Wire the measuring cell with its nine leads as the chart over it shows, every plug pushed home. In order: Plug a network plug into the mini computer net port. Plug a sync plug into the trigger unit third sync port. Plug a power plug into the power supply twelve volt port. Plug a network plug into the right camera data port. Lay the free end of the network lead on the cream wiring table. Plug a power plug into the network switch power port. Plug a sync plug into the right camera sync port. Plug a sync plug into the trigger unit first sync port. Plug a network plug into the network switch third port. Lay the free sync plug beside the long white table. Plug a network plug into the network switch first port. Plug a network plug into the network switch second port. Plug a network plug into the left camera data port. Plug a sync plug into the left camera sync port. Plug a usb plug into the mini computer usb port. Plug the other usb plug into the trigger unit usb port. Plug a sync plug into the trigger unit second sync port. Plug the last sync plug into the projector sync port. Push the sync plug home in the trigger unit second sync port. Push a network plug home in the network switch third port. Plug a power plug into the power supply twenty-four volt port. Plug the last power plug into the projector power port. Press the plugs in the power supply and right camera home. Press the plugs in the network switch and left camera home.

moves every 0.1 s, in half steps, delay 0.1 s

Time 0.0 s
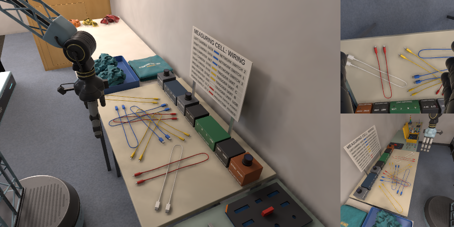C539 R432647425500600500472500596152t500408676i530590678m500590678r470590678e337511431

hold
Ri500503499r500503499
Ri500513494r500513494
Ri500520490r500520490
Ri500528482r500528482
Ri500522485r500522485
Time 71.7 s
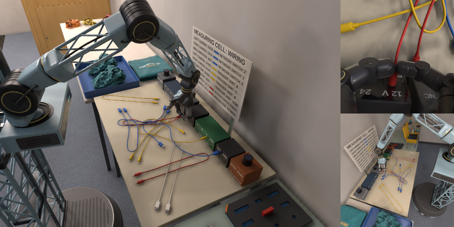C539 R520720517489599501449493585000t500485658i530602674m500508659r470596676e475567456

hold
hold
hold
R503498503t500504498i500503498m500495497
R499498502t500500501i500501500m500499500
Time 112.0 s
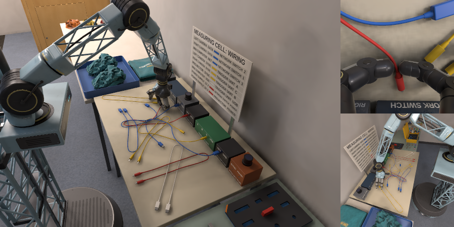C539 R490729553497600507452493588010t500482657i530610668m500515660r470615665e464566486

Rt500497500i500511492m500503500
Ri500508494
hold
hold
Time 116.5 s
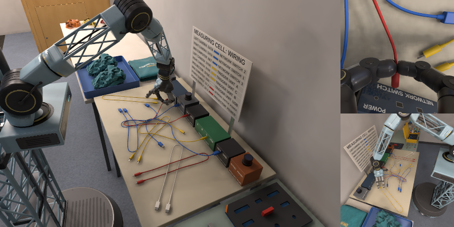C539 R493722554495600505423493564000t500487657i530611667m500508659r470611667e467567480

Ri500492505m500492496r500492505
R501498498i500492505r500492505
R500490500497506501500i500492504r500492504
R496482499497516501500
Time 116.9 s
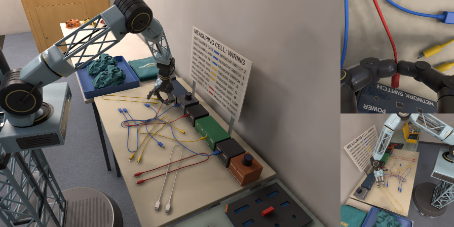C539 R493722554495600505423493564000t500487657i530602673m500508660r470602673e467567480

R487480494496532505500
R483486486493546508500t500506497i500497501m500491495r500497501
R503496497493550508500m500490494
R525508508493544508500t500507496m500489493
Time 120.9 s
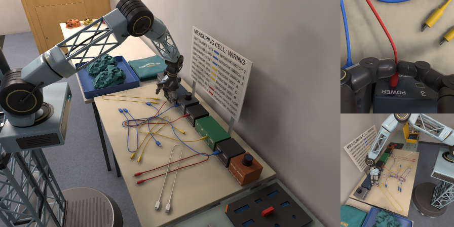C539 R501720558490599502451493587000t500486658i530606670m500509660r470602672e468571483

R494490498t500495500i500515489r500516489
R495480496t500497500m500504501r500510492
R494464492t500499500m500501500r500507494
R499440470
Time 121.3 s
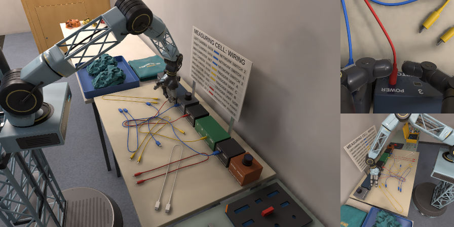C539 R500717557490599502451493587012t500481658i530624658m500517660r470622659e467569483

R506428441t500499500m500501500
R521444406500502500500t500495500m500505500
R532472384500506500500t500492500m500508500
R540494374498514499500t500491500m500509500
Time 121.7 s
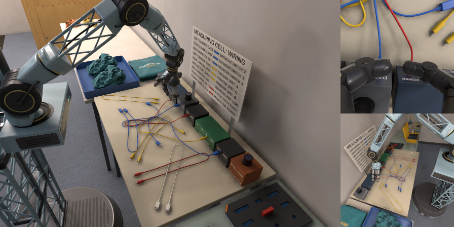C539 R502705544491600502451494587016t500479658i530625657m500519660r470625657e464558473

R540498374499522496500
R538500373498530493500
R537502375496534492500
R537514382494534492500
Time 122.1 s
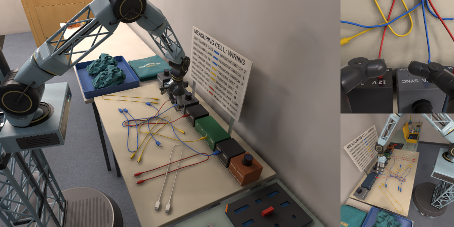C539 R510705518495600503466495594031t500472657i530625657m500526660r470625657e464551459

R534528393496530492500
R523546426495524494500
R514556456497516495500
R505552485497508497500
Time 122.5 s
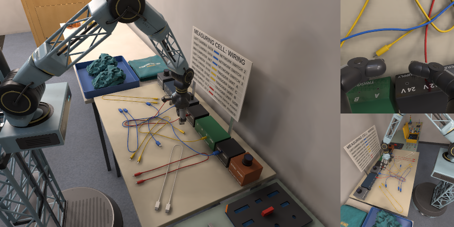C539 R516712499499600501486499599031t500472658i530625657m500527660r470625657e464549453

R502536494
R500516500
hold
hold
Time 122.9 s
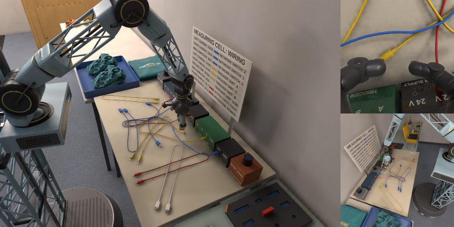C539 R517718498500600500488500599031t500472658i530625657m500527660r470625657e467553455

hold
R498510499502500501500t500499500
R497522497504500499500t500496500m500503500
R495532496506500500500
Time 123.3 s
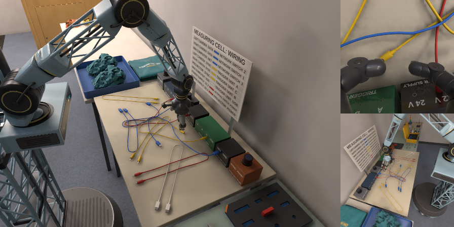C539 R517719498500600501488499599032t500472657i530625657m500527660r470625657e467554455

R495534496506500500500
R497532497506500502500
R497530497504500501500
R498522499
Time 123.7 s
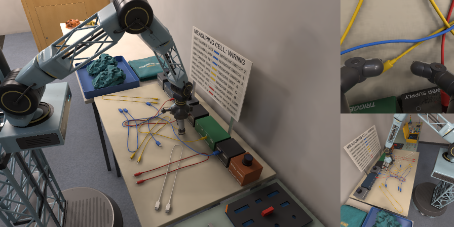C539 R516726497499600505488495599038t500468658i530625657m500529660r470625657e471558453

R497514501
hold
hold
hold
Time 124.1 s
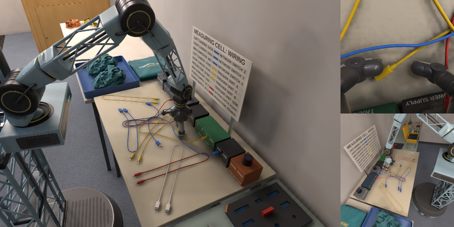C539 R516729497500600505488495599038t500468658i530625657m500529660r470625657e472560453

Rt500506500m500496500
Rt500507500m500495500
Rm500495500
Rm500495500
Rm500495500
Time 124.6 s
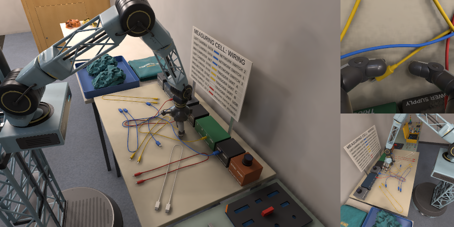C539 R516729497500600505488495599028t500474658i530625657m500525660r470625657e472560453

Rt500502500
Rt500503500
Rt500500499i500499501m500497499r500499501
Rt500499500i500500499m500499500r500500501
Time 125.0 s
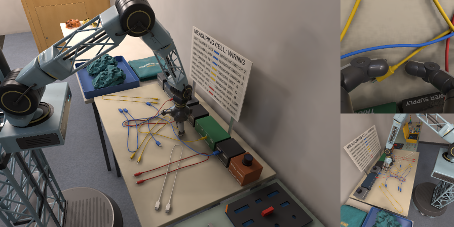C539 R516729497500600505488495599022t500476658i530625657m500521660r470625657e472560453

Rt500500499i500499500m500499500
Rt500501500i500501499m500501500
Rt500502500
Rm500501500
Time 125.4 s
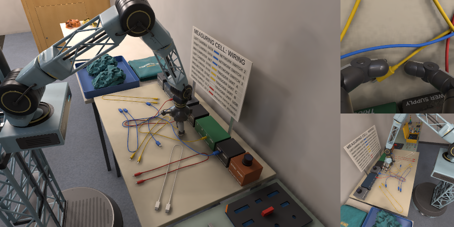C539 R516729497500600505488495599021t500476657i530624657m500520660r470624658e472560453

Rr500501499
hold
hold
R502502501t500503500m500497500
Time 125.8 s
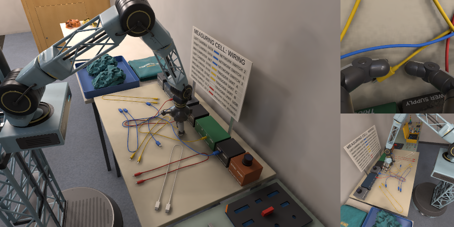C539 R516729497500600505488495599020t500477657i530625656m500520660r470623658e472560453

Rt500501500i500498502m500497499r500501499
Ri500500501m500499500r500502498
R501500498t500503500m500497500
Rt500501500i500499500m500498500r500502498
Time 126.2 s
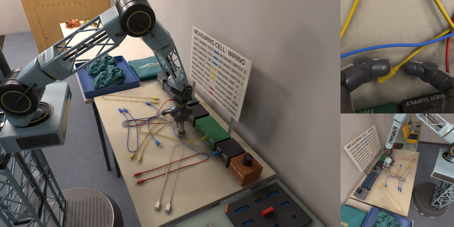C539 R516729497500600505488495599016t500479657i530625657m500518660r470622659e472561453

Rt500504498i500496503m500493497r500499501
Rt500502500i500501499m500498500r500502498
Rt500501500m500499500
Rt500503499i500503497m500496499r500500499
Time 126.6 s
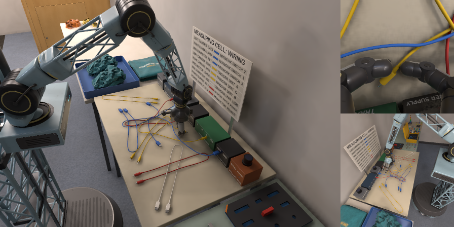C539 R516729497500600505488495599010t500481657i530619662m500514659r470622660e472561453

Rt500504498i500497503m500494497r500495504
Rt500506498i500493506m500491496r500493506
Rt500506498i500493506m500492496r500493506
Rt500505498i500493505m500493497r500494505
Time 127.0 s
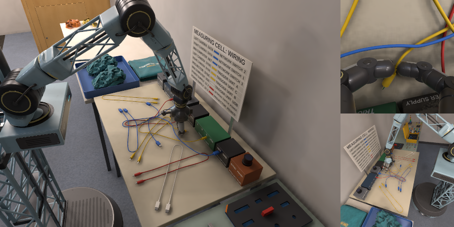C539 R516729497500600505488495599001t500485656i530616664m500509657r470616665e472561453

Rt500503500m500497500
Ri500498501
Rt500503499i500501499m500496499
R501498498t500502500i500504497m500498500
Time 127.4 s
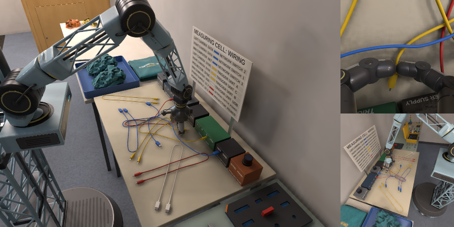C539 R516729497500600506488494599000t500486657i530609670m500508658r470612668e472561453

R499492497i500506496r500501499
R498484499i500507495r500502498
R500476500t500502499i500507495
R502470501t500503499i500505496m500497499r500500499
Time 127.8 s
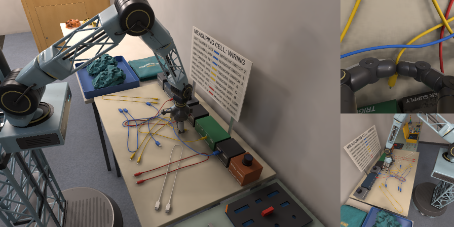C539 R516727497500600505488495599000t500487657i530613667m500508658r470612667e472559453

R502470501i500502498m500496499r500497502
R500480500t500504498m500495498r500496503
Ri500500499m500494497r500495503
Rt500505498i500501499m500493497r500494503
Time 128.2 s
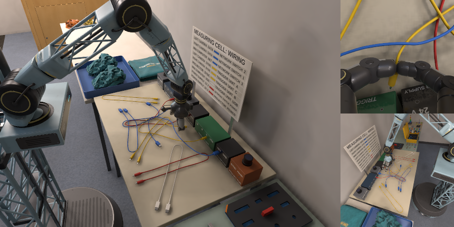C539 R516722497500600505488495599000t500487657i530612668m500508659r470610668e470556451

Rt500506497i500502499m500493496r500495503
R500500500t500505498i500502499m500494497r500494503
R500504500t500503498i500501499m500496498r500493504
R500508500500498500500i500499501
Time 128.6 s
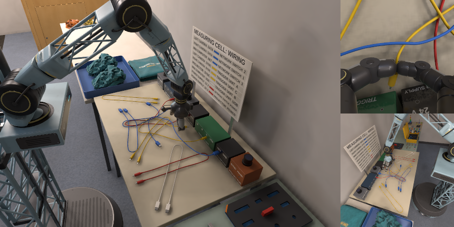C539 R516722497500600505488495599000t500487658i530611668m500508659r470603672e470556451

R498514499500496500500
R499520497500494500500r500498501
R499524497500494500500
R499524497
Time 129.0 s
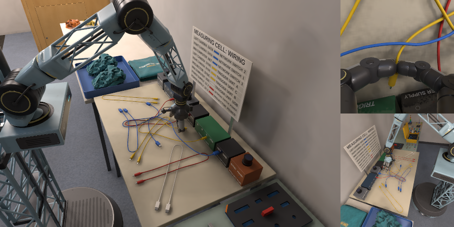C539 R516725497499600505485495599000t500487658i530609669m500508659r470598674e471558452

R499516497501496498500t500504498m500495498
R501510498r500498501
Rt500503498i500503497m500497498r500504498
Rt500499499i500508494m500502500r500516490
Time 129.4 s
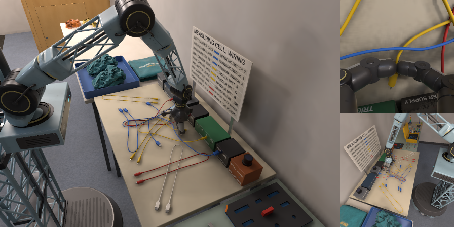C539 R516728497500600506483494598000t500487658i530610669m500508659r470600674e472560452

R498504499t500497500i500509493m500505501r500517490
Ri500512490m500506501r500519487
Ri500509492r500513490
Rm500502500
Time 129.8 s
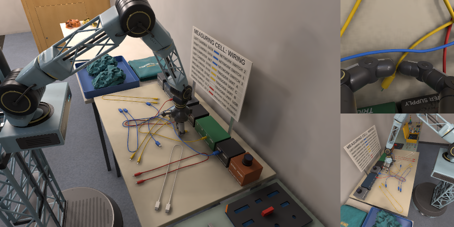C539 R516729497500600506483494598004t500485658i530620661m500513660r470619662e472560452

hold
Ri500501499
R504500501
R506498502
R508500502
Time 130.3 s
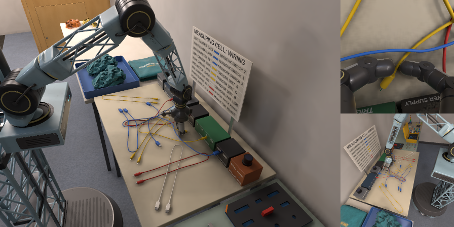C539 R516729497500600505483495598006t500484658i530624657m500514660r470624657e472560452

hold
R502500501
hold
hold
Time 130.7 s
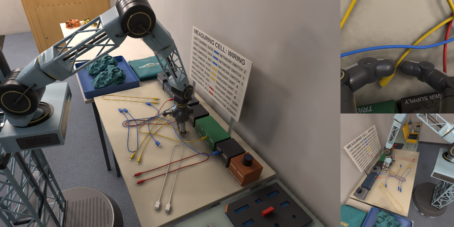C539 R517729497500600505483495598006t500484658i530625657m500514660r470624657e473561452

R501500498
hold
hold
hold
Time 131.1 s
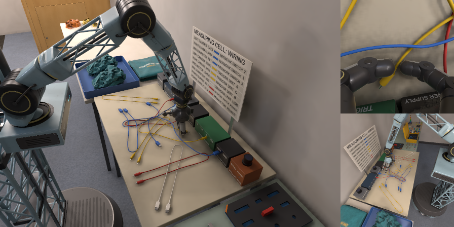C539 R517728497500600505483495598006t500484658i530625657m500514660r470624657e473561452

hold
Rt500502500m500498500
Rt500505500m500495500
hold
Rt500505500m500495500
Rt500504500m500495500
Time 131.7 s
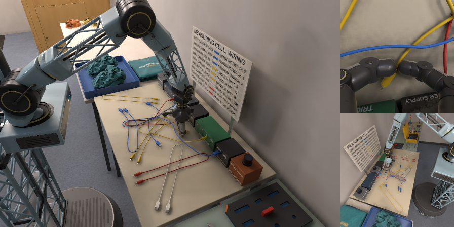C539 R517728497500600505483495598000t500487658i530625657m500511660r470624657e473561452

R500496500t500499500m500494500
R500490500m500494499
R498482499t500502498m500496497
R498476499t500507497i500496504m500493495r500496503
